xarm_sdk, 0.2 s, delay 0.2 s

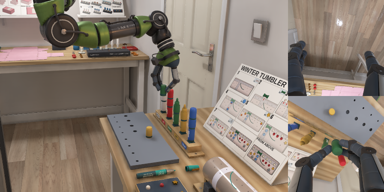R 535 -201 177, -5 8 -100, -53 84 10, 14, tips 0 -16 144, 12 15 146, -12 15 146. L 253 741 238, 0 0 -100, -100 0 0, 126, tips 0 75 145, 12 -74 147, -12 -74 147. Base. Camera 72 -1178 519, 34 88 -33, 93 -36 2
right.set_servo_cartesian([535.1, -201.5, 177.4, 174.5, 0.2, -148.0])
right.set_gripper_position(96)
right.move_thumb(0.0, -16.1, 144.3)
right.move_index(11.5, 15.2, 145.8)
right.move_middle(-11.5, 15.0, 145.9)
left.set_servo_cartesian([253.3, 741.1, 238.0, 179.9, -0.1, -90.0])
left.set_gripper_position(850)
left.move_thumb(0.0, 75.2, 145.4)
left.move_index(11.5, -74.1, 146.5)
left.move_middle(-11.5, -74.1, 146.5)
base.move(0.0, 0.0, 0.0)

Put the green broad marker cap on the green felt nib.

right.set_servo_cartesian([581.1, -212.8, 181.1, 174.2, 0.3, -148.1])
right.set_gripper_position(0)
right.move_thumb(0.0, -6.1, 140.3)
right.move_index(11.5, 6.1, 142.5)
right.move_middle(-11.5, 5.7, 142.5)
left.set_servo_cartesian([253.3, 741.1, 238.1, 179.9, -0.1, -90.0])
base.move(0.2, 0.1, 0.0)
